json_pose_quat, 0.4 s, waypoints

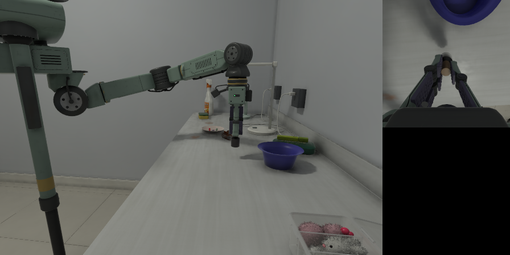R 645 -442 101, 0 -1 -100, -77 -64 1, 15. Camera 103 -905 275, 59 78 -23, 80 -61 0
{"arm": {"position": [0.645, -0.442, 0.101], "rotation": [0.006, 0.906, -0.423, 0.003], "gripper": 0.015}}

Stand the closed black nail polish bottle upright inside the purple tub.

{"arm": {"position": [0.669, -0.498, 0.143], "rotation": [0.018, 0.952, -0.304, 0.017], "gripper": 0.000}}
